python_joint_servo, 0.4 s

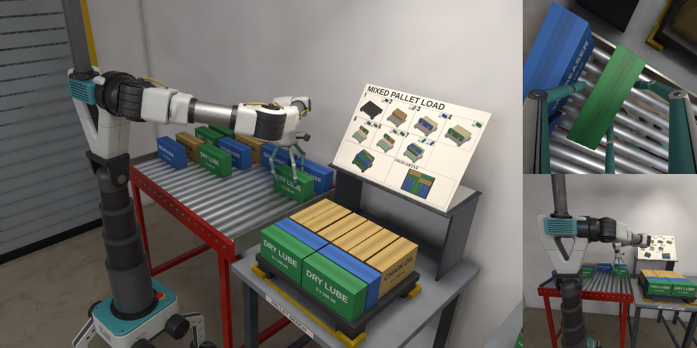R joints 75 57 -84 82 -107 87 35, 555 -386 896, -1 -18 -98, -99 17 -2, 102, tips 0 -57 199, 50 29 199, -50 29 199. Torso joints 422. Base. Camera -629 -1253 1674, 67 58 -46, 65 -76 0
arm.servo_j([1.308, 0.992, -1.462, 1.424, -1.863, 1.517, 0.618])
arm.gripper.move(0.102)
arm.move_thumb(0.000, -0.057, 0.199)
arm.move_index(0.050, 0.029, 0.199)
arm.move_middle(-0.050, 0.029, 0.199)
torso.move(0.422)
base.move(0.000, 0.000, 0.000)

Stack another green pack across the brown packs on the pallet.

arm.gripper.move(0.079)
arm.move_thumb(0.000, -0.043, 0.202)
arm.move_index(0.041, 0.023, 0.199)
arm.move_middle(-0.041, 0.024, 0.199)
